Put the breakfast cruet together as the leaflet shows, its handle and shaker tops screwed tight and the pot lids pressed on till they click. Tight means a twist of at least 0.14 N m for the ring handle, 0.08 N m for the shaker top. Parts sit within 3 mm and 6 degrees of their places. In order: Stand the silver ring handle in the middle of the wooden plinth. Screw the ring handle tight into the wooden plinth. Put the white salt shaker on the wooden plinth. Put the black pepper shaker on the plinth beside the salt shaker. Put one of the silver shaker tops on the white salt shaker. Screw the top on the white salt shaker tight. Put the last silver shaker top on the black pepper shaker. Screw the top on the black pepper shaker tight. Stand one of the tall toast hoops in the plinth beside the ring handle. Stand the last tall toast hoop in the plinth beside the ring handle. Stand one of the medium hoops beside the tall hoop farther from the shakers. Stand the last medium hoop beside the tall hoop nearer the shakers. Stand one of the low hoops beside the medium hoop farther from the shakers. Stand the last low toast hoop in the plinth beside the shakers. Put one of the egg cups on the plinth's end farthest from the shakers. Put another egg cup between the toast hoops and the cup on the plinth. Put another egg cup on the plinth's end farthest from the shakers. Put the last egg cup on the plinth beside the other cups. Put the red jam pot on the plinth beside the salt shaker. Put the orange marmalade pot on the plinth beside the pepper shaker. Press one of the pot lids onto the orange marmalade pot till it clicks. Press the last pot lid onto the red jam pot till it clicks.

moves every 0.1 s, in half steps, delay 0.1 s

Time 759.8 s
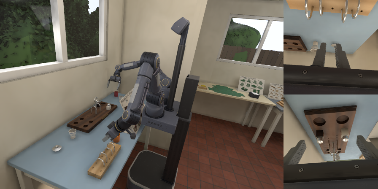C522 R437639610483582445595500470107e521566640 L464643413442579519469500405019e514533445

L529550464
L502556490
L492550501
L493536503
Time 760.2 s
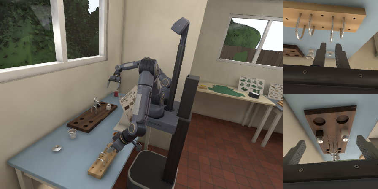C522 R437639610483582445595500470107e521566640 L471653405442579520469501405019e513541436

L497516503
L501502502
hold
hold
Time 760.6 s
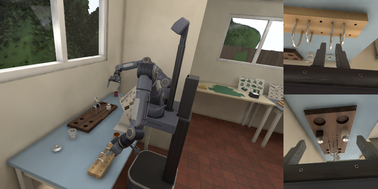C522 R437639610483582445595500470107e521566640 L470658405442579519469500405019e512544433

hold
hold
hold
L503498503
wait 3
L496502502
L491508504
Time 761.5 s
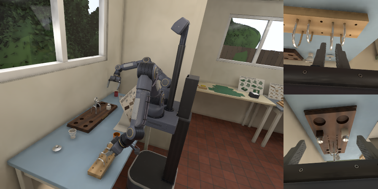C522 R437639610483582445595500470107e521566640 L470658405442579519469500405019e512544433

L484514504
L482516503
L484516504
L486516508
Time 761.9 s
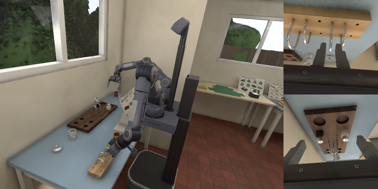C522 R437639610483582445595500470107e521566640 L466662406442579519469500405019e510546432

L489512505
L493508503
L497504503
hold
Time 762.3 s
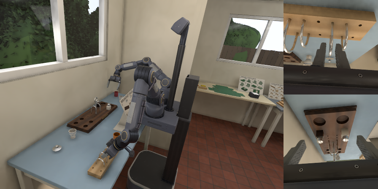C522 R437639610483582445595500470107e521566640 L463664407442579519469500405019e509549430

hold
L502498499500500500481
hold
L503498501
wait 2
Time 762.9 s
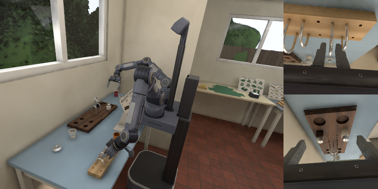C522 R437639610483582445595500470107e521566640 L463665407442579519469500405019e508549430

hold
hold
hold
hold
hold
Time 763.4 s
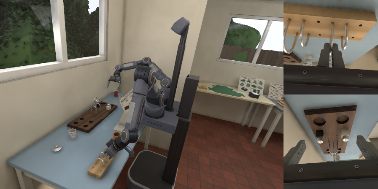C522 R437639610483582445595500470107e521566640 L463665407442579519469500405005e508549430

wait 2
L503494501
L503490501
L501486502
L502480504
L503472503
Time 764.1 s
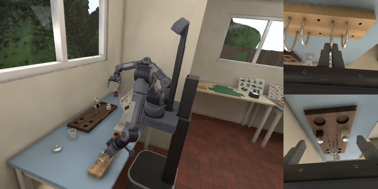C522 R437639610483582445595500470107e521566640 L463663407442579519469500405005e509548431

L504464500
L504458500
L502452499
L500436500501498502500
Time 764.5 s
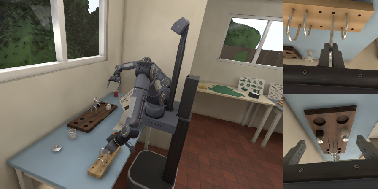C522 R437639610483582445595500470107e521566640 L463656407442579519469500405005e510543435

L496422506
L483420522
L467432540
L449458560
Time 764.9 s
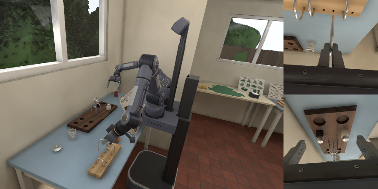C522 R437639610483582445595500470107e521566640 L461641409441579519470500405005e513534445

L438480575
L438492580
L440494581
L439494582
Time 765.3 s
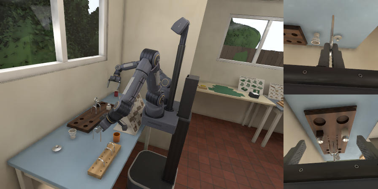C522 R437639610483582445595500470107e521566640 L448635424441579519470500405005e515529452

L434496581
L433496580
L435494579
L437496578
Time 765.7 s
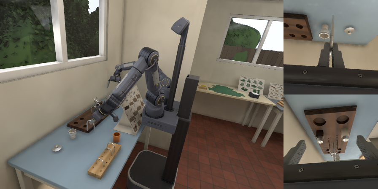C522 R437639610483582445595500470107e521566640 L434635442441579519470500405005e512528455

L438498580
L446502585
L459506589
L476514599
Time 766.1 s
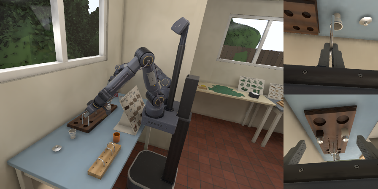C522 R437639610483582445595500470107e521566640 L420635459441579519470500405005e506530456

L495520602
L505520600
L508520598
L509520600
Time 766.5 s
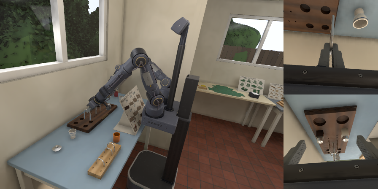C522 R437639610483582445595500470107e521566640 L417639481441579519470500405005e499532459

L510520602
L511520604
L508520603e447526529
L499526596
